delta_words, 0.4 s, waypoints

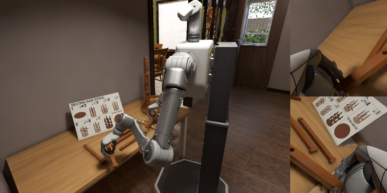R 29 722 1240, -1 100 0, -93 0 37, 14, tips 16 33 134, 25 64 135, 6 64 135, -12 63 131. L -248 708 822, 0 100 0, 93 0 37, 14, tips 16 -33 134, 26 -64 135, 7 -64 136, -12 -63 131. Base. Camera 1411, -2 39 92, 100 4 0

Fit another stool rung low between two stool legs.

R right 7 away 1 tipaway 0 close 14t501529489i498484494m500493497r500496498 L right 0 close 14t495472489i497514494m500507497r500505498
